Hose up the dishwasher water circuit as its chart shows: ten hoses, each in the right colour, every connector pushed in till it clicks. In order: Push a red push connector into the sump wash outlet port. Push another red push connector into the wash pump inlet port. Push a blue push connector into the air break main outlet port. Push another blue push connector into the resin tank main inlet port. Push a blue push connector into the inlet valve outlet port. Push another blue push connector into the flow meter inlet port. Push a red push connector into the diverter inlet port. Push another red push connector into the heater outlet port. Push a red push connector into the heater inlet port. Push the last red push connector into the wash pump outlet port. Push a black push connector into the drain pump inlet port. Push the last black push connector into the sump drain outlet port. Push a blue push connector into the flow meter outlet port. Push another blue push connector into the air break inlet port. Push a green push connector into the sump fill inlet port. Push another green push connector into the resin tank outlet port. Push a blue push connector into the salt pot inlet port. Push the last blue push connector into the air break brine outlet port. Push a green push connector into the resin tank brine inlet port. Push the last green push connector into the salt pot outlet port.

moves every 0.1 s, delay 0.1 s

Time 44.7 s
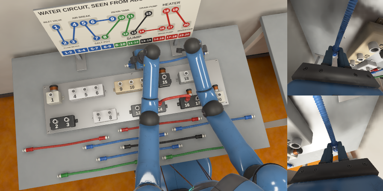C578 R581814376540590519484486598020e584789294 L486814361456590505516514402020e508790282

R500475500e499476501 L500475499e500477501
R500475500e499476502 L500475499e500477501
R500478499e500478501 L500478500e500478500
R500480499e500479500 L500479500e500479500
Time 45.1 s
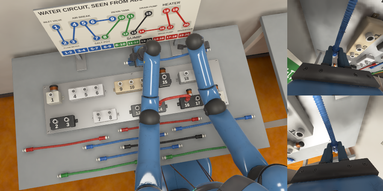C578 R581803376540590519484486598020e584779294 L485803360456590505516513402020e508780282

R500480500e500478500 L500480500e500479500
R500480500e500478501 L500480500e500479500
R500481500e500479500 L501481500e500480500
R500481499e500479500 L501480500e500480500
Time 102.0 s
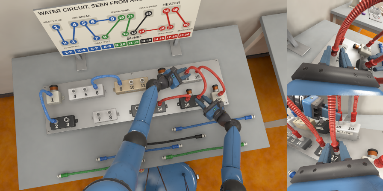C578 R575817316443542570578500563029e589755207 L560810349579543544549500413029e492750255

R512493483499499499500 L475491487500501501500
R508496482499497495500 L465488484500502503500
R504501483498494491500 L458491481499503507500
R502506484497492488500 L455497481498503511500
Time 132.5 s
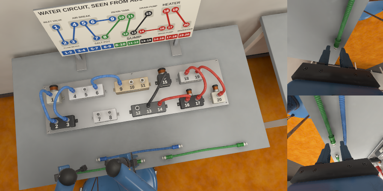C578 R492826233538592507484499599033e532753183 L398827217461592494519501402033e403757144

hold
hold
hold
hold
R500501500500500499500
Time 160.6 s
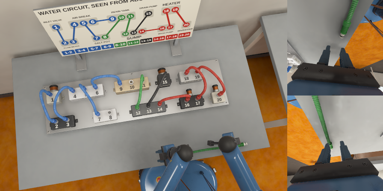C578 R619825257541591508482500598033e625759180 L523825239459591493518500402033e506757177

B496483492
B497490495
hold
hold
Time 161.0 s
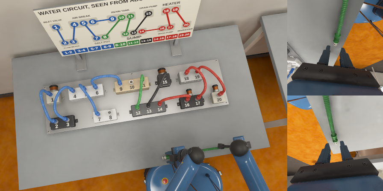C578 R630825253541591507484500599033e633759176 L533825238458591494516500401033e514757176

hold
hold
hold
hold
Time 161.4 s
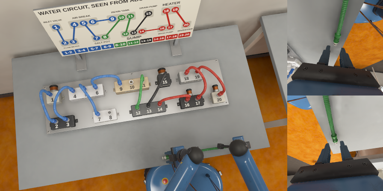C578 R629825253542591506484500599033e633759176 L532825238459591493516500401033e514757176

hold
hold
hold
R504508501 L505509501
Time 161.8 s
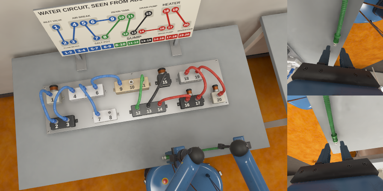C578 R629825253541591506484500599033e633759176 L533825238459591494516500401033e514757176

R509517501 L510517501
R508522501 L508522500499500501500
R504523500 L503524500
R501519500 L501521500
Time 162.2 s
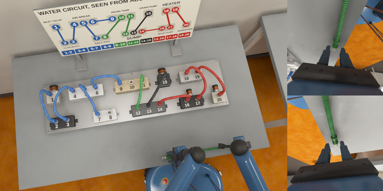C578 R632831254542591506484500599033e632759176 L535831238458590493516500401033e515758179

R500514500 L500515499
R499507500 L500508499
hold
R500501500
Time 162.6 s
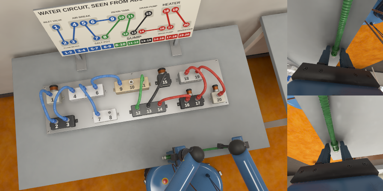C578 R632837253542591506484500599033e632759178 L536837238458590493516499401033e516758181

R500502500500500500467 L500501500500500500467
hold
R500501500
hold
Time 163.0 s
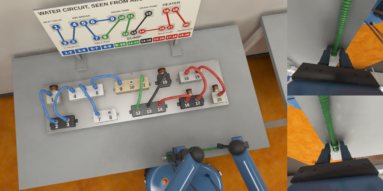C578 R632837254542591506484500599033e632759178 L536837238458590493516499401023e516758181

hold
hold
hold
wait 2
R500492500500500503500 L501491501501500497500
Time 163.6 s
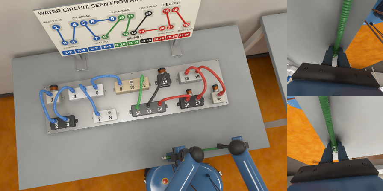C578 R632837253542591506484500599020e632759178 L536837238458590493516499401020e516758181

R499482500499500506500 L501482501501500493500
R498477499498500509500 L501478499502500490500
R497478499498500512500 L502478499502500487500
R496480499497500515500 L504480500502500485500
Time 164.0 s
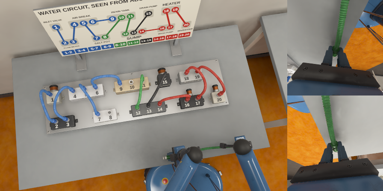C578 R632830253534594505484500599020e633759175 L536830238467594494516500401020e514757176

R496482499497500516500 L505482501503500485500
R496487500497500514500 L505487501503500487500
R496492500498500512500 L504492501502500488500
R496495500499500509500 L503495501501500491500
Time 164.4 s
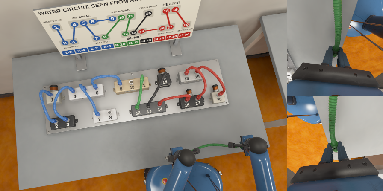C578 R630822253512599502484500599020e632759173 L538822238488599498516500401020e513755167

R497498499499500506500 L502498501501500494500
hold
hold
hold
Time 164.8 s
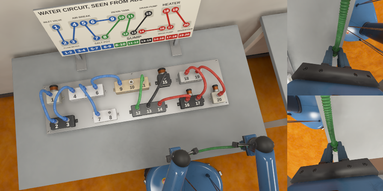C578 R629820253502600500484500599020e631759173 L539820239498600499516500401020e514754164

hold
hold
R501501500
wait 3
B501503502
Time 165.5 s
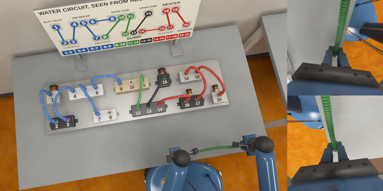C578 R629820253502600500484500599020e631759173 L539820239498600499516500401020e514754164

B503511506
B507523513
L497502501500500499500 B511535519
B513545525
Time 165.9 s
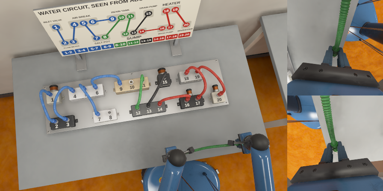C578 R621820257501600501481499598020e626759176 L532820240497600500518500402020e509754165

B515552529
B517557532
B517560534
L501500499 B516560534
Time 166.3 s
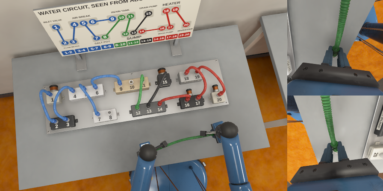C578 R588820270502600501472500596020e604759189 L500821245498600499527500404020e488754167

B516556532
B515551530
B513544526
B510535520
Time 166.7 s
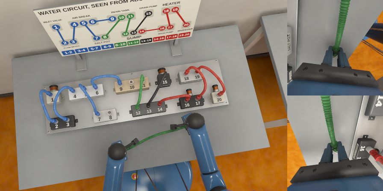C578 R554820279502600501463500593020e577759200 L470821246499600499536500407020e464754167

B507523513
B504511507
hold
hold
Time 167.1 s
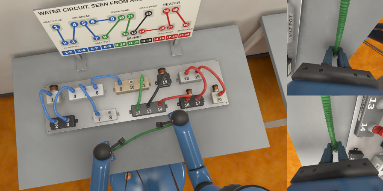C578 R542820282503600501460500592020e565759205 L458821246499600499540500408020e454754167

hold
hold
hold
hold
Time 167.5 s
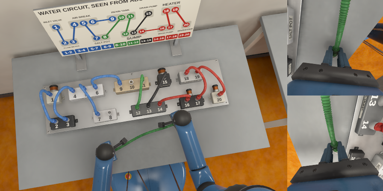C578 R543820282502600501460500592020e565759205 L460820246498600499540500408020e454754167

hold
hold
hold
hold
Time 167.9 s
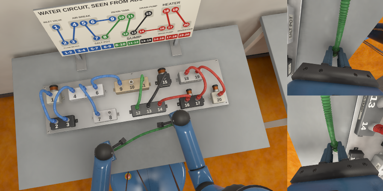C578 R543820282502600501460500592020e565759205 L459820246498600499540500408020e454754167

hold
R493501501500501503500 L502501508502498498500
R486502501501503507500 L505500518505497495500
R481503502501505510500 L508499526507495493500
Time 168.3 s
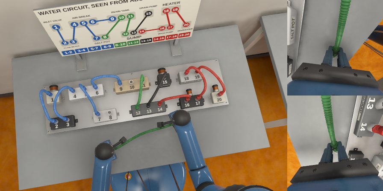C578 R541820282499600501461498592020e565759205 L460820248500600501541501409020e454754167

R477503502500506513500 L510498531508494491500
R473503503500507515500 L512497536510493490500
R470502503501507516500 L512496539511493490500
R469501502501507516500 L511496541511493489500
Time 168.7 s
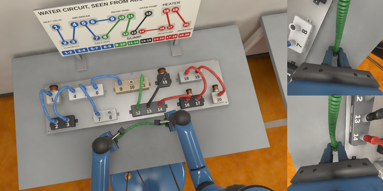C578 R530821283479598503472491595020e565759205 L465819262513598515550506414020e456756173

R469500502500508516500 L510495542511493489500
R470499503500508516500 L509494542511493489500
R471498503500508516500 L509494543511492489500
R471497503500508516500 L508493542510492489500
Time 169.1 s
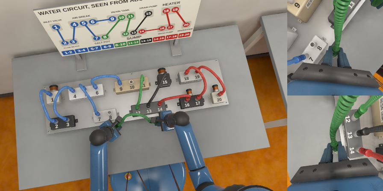C578 R517821284457590507486486598020e565758204 L469816281527591533561510421020e457758181

R471497503500508516500 L508492540510492488500
R472496503500507516500 L508491538510492488500
R472495503500508516500 L508491537510493488500
R472495503499508516500 L510491536510493488500
